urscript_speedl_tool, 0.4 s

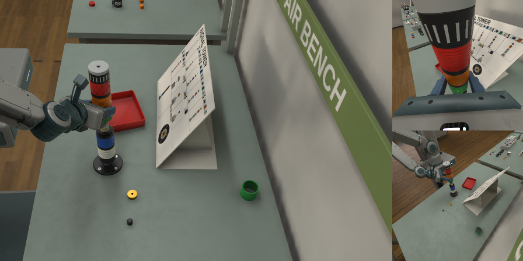R -182 756 801, 34 51 79, 92 0 -39, 49. Base. Camera 1000, 7 72 70, 100 -9 0

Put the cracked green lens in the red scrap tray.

speedl(in_tool([0.171, 0.002, -0.098, 0.00, 0.00, 0.00]), a=5)
rq_move(164)
set_base([0.000, 0.000, 0.000])
